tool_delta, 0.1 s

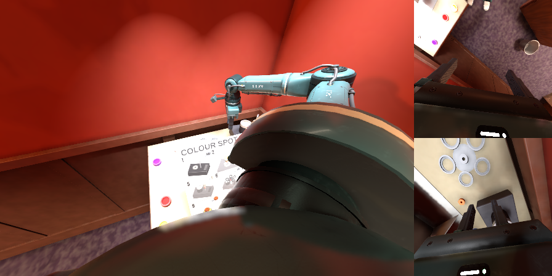R 117 441 555, 3 100 0, 0 0 100, 37. L -417 94 52, 0 100 0, -64 0 -77, 110. Base. Head -50 44. Camera 584, 0 70 72, 100 0 0

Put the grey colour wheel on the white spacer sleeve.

R546485526500500500500 L500500500 B500500500
